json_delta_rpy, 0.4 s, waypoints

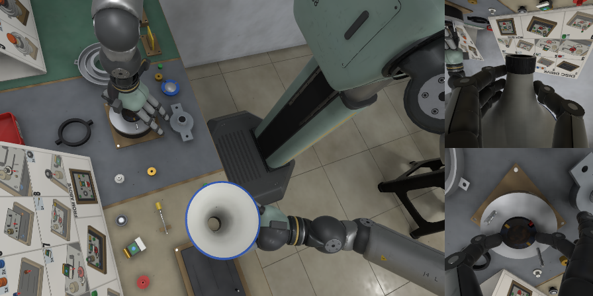R 521 -68 53, 0 0 -100, -76 65 0, 46, tips 0 -33 131, 23 89 139, 0 30 130, -23 93 137. L 427 282 174, 89 -44 -12, 45 89 3, 38, tips 0 29 145, 23 -25 146, 0 -26 146, -23 -33 146. Base. Camera 550 296 766, -30 -26 -92, -92 35 20

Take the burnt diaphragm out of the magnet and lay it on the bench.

{"right": {"position": {"x": -1.0, "y": 2.6, "z": 32.3}, "rotation": {"roll": -0.1, "pitch": 0.1, "yaw": 0.5}, "grip": 0.24, "thumb": {"thumb_x": 0.0, "thumb_y": 4.0, "thumb_z": -2.6}, "index": {"index_x": 0.0, "index_y": -3.1, "index_z": 2.0}, "middle": {"middle_x": 0.0, "middle_y": -5.4, "middle_z": -1.8}, "ring": {"ring_x": 0.0, "ring_y": -0.1, "ring_z": -0.9}}, "left": {"position": {"x": 0.0, "y": 0.0, "z": 0.3}, "grip": 0.18, "thumb": {"thumb_x": 0.0, "thumb_y": -9.5, "thumb_z": -2.5}, "index": {"index_x": 0.0, "index_y": 4.0, "index_z": -1.0}, "middle": {"middle_x": 0.0, "middle_y": 7.9, "middle_z": -1.9}, "ring": {"ring_x": 0.0, "ring_y": 5.1, "ring_z": -0.6}}, "base": {"forward": 0.1, "left": 0.1, "turn_left": 0.0}}
